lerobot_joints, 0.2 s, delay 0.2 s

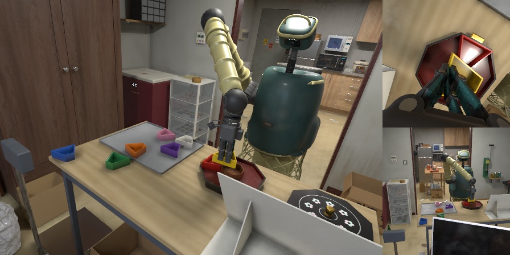R joints 139 11 39 105 -40 -54 -50, 686 13 118, 0 -1 -100, -97 -24 0, 2. Torso joints 530. Camera 1378 352 565, -73 -55 -40, -63 77 9
{"j1.pos": 139.5, "j2.pos": 10.6, "j3.pos": 39.2, "j4.pos": 104.7, "j5.pos": -40.3, "j6.pos": -54.1, "j7.pos": -50.4, "grip.pos": 2, "t1.pos": 529.9}

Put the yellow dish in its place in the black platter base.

{"j1.pos": 131.7, "j2.pos": 6.1, "j3.pos": 48.4, "j4.pos": 95.1, "j5.pos": -44.3, "j6.pos": -60.1, "j7.pos": -74.4, "grip.pos": 0, "t1.pos": 529.9}
